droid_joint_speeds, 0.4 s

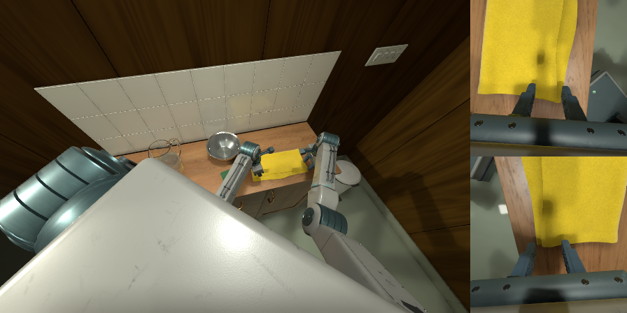R joints 38 -14 51 -10 -87 -125, 697 -69 863, 4 4 -100, 72 69 6, 40. L joints 4 -9 101 4 -93 -45, 520 141 865, 20 -21 -96, -72 -70 0, 40. Torso joints 895. Camera 116 38 1594, 48 29 -83, 52 -85 0

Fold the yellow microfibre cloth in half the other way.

[0.14, 0.17, -0.02, 0.36, -0.27, 0.27, 0.64, 0.02, -0.04, -0.01, -0.18, 0.00, 0.48, 0.64, 0.000]
